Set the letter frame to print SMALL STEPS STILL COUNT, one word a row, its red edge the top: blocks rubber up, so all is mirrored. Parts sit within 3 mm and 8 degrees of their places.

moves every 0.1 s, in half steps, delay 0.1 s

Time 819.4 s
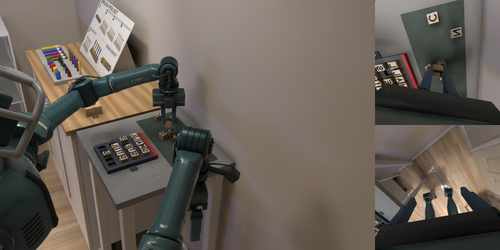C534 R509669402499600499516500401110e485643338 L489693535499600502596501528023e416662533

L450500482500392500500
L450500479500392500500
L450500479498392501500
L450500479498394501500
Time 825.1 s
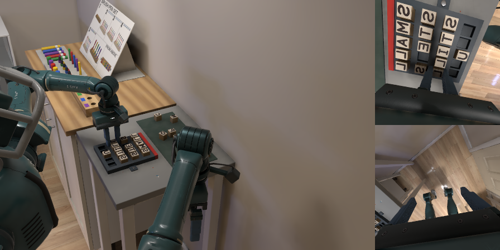C534 R509669402499600499516500401110e485643338 L441703519504600494413501451023e367652533

L500502500500500500515
L500502500500500500508
hold
hold
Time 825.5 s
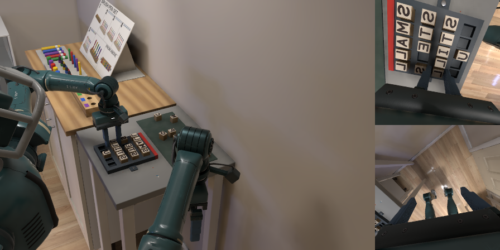C534 R509669402499600499516500401110e485643338 L441704519504600494413501451031e367652533

L500492500
L500478500
L506470508
L518470524501500502500
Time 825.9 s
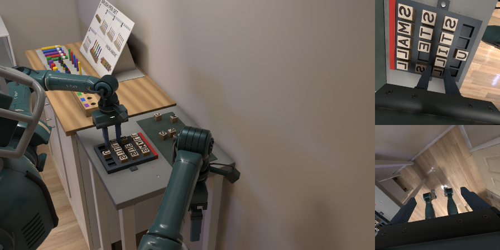C534 R509669402499600499516500401110e485643338 L441701519504600494413501451031e368653533

L533478543
L548488556501498502500
L556496568504496502500
L560500573
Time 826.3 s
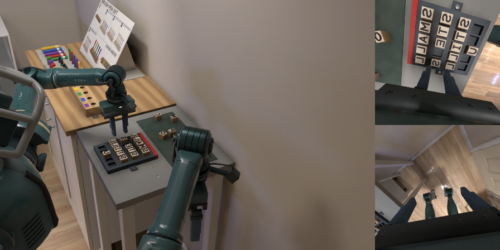C534 R509669402499600499516500401110e485643338 L448697527503600495413500451031e375654535

L558500574504498502500
L557500575504496502500
L557500572504496499500
L558502574
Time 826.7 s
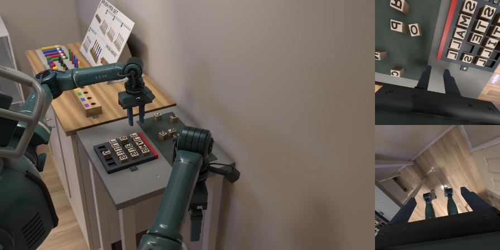C534 R509669402499600499516500401110e485643338 L462696545502600497415500448031e393660537

L558502574503498500500
L554502572503496500500
L545502559e563498489
L529504540
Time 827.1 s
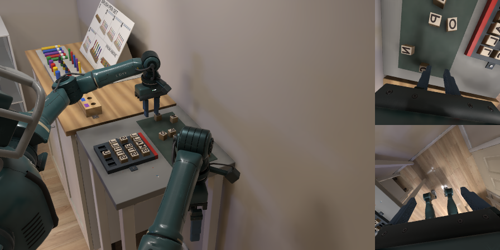C534 R509669402499600499516500401110e485643338 L473697559501600498416500446031e406662536

L516506523
L507508510
L502504503502498499500
hold
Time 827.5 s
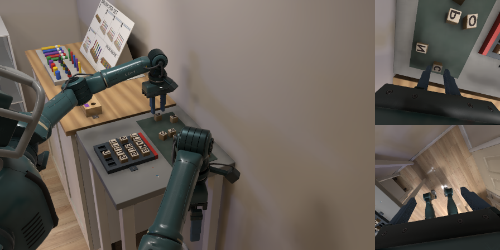C534 R509669402499600499516500401110e485643338 L478698565501600498416500446031e413662534

hold
L500494500500520500500
L498486501500542500500
L500488500500570500500
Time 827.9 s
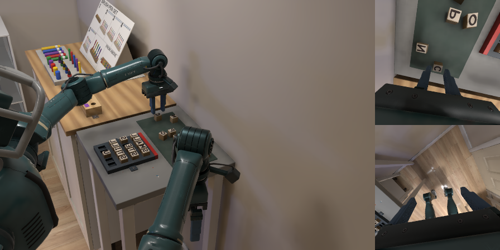C534 R509669402499600499516500401110e485643338 L478697565502600498411501455031e413661534

L500496500500594500500
L500500500500604500500
L500500500500608500500
L499500498500608500500
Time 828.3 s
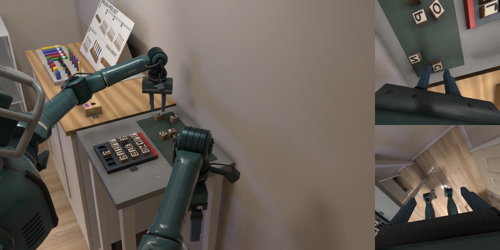C534 R509669402499600499516500401110e485643338 L478696566500600498403501523031e413661534

L500500500500606500500
L500500500500606500500
L502500499500606500500
L502500499500606500500
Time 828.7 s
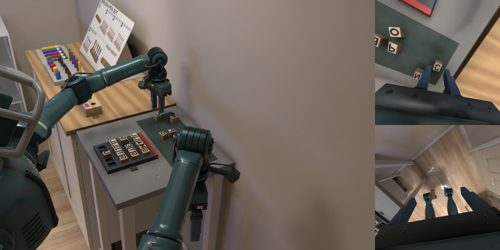C534 R509669402499600499516500401110e485643338 L480696565498600498450501587031e413661534

L500500500500608500500
L500500500499606498500
L500500500499606498500
L500500500500606500500
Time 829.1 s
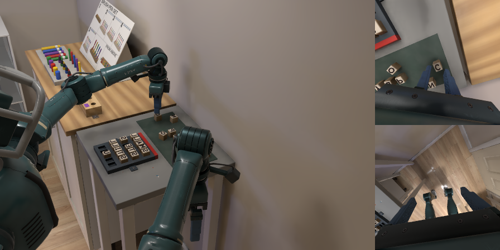C534 R509669402499600499516500401110e485643338 L480696564498600500528501596031e412660534

L500500500500602500500
L500504500500576500500
L500508500500548500500
L500510500500522500500
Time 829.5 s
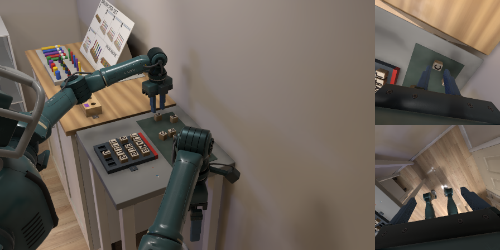C534 R509669402499600499516500401110e485643338 L480697563498600501581501559031e412660535

L500508500500506500500
hold
L500502500
hold
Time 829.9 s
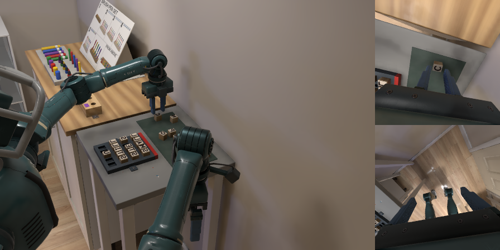C534 R509669402499600499516500401110e485643338 L480698563498600501584501554031e412661535

hold
L500512500
L498524501
L498526501
L500520500
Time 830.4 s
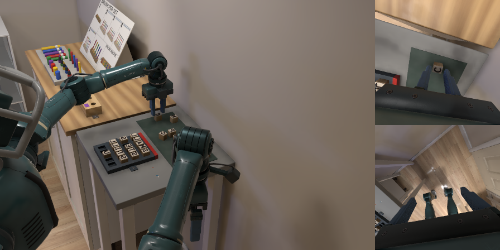C534 R509669402499600499516500401110e485643338 L480701563498600501584501554031e411662535

L500512500
L500504500
hold
hold
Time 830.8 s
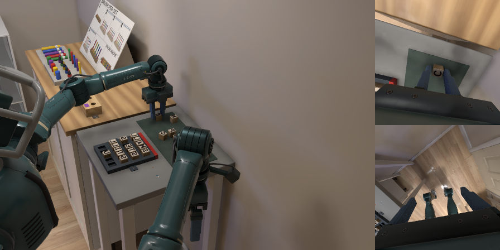C534 R509669402499600499516500401110e485643338 L480704563498600501584501554031e411662535

L500500500500502500483
hold
L500500500500500500500
hold
L500488500
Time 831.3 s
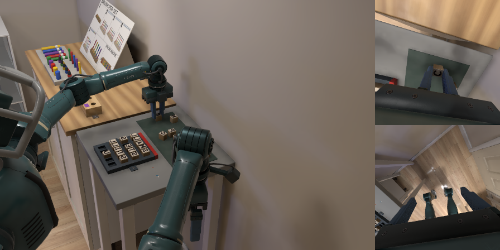C534 R509669402499600499516500401110e485643338 L480704563498600501585501553023e411662535

L502468499
L496456488
L487456468
L476466443
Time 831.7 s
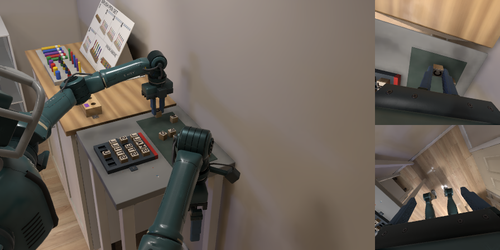C534 R509669402499600499516500401110e485643338 L480697561499600501585501553023e409660535

L464480420500502500500
L455494407
L452500404498502501500
L452502404
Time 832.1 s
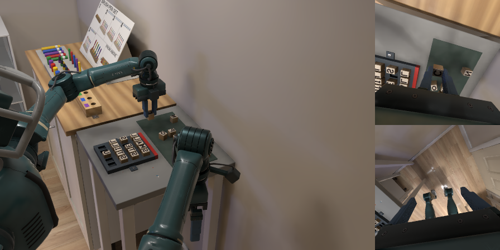C534 R509669402499600499516500401110e485643338 L473693546499600503585500553023e400660537

L454500402498502501500
L456500401
L456500401496502501500
L456502401
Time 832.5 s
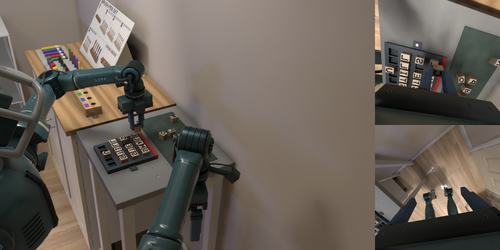C534 R509669402499600499516500401110e485643338 L461693522499600503586500551023e388658537

L457502403498502501500
L457502403
L456500406498502501500
L462502421
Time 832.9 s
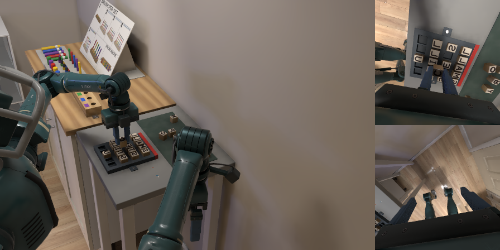C534 R509669402499600499516500401110e485643338 L452693501499600502587500550023e387657537

L476510446
L488518467
L497522485498502501500
L499518496
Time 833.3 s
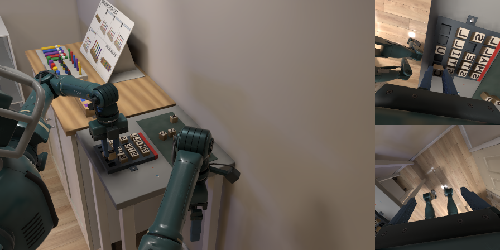C534 R509669402499600499516500401110e485643338 L447696491498600502587501549023e389658537

hold
L500502500
hold
hold
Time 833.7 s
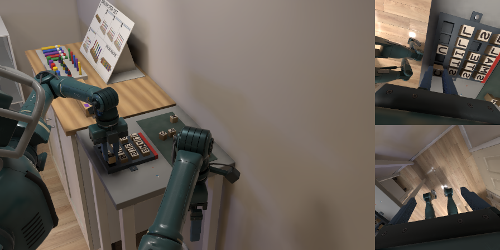C534 R509669402499600499516500401110e485643338 L447697490498600501587501549023e388658537

L500508500
L500516500
L500516500
L502514499
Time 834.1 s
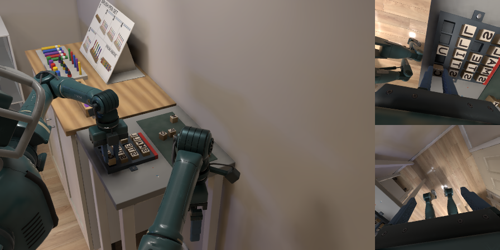C534 R509669402499600499516500401110e485643338 L447700490498600501587501549023e388658537

L502514499
L499514498
L500510500
L500508500
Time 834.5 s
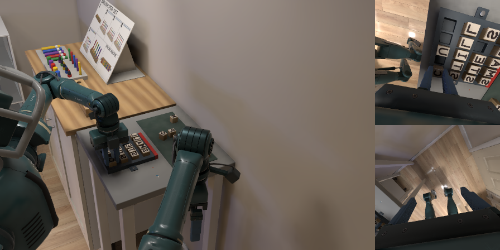C534 R509669402499600499516500401110e485643338 L447703490498600501587501549023e387658537

hold
hold
L500502500500500500515
L500502500500500500508
hold
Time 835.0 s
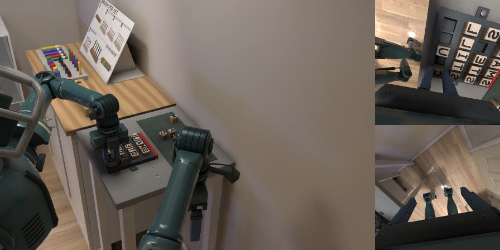C534 R509669402499600499516500401110e485643338 L447703490498600502587501549026e387658537

hold
L500498500
L500486500
L504472505
L515470517500508500500
